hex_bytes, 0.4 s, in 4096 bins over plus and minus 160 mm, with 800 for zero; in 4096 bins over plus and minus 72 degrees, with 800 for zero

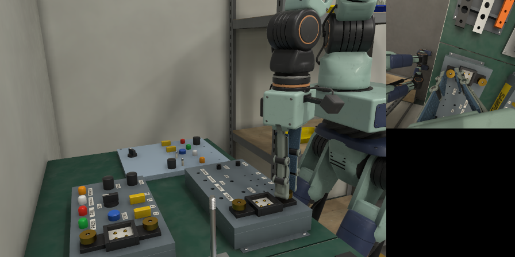R 169 277 560, 0 100 -1, -63 -1 -78, 24. Base. Camera 348, -1 28 96, 100 3 0

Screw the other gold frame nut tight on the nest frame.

80480C8027FD7FED32FFF800800800
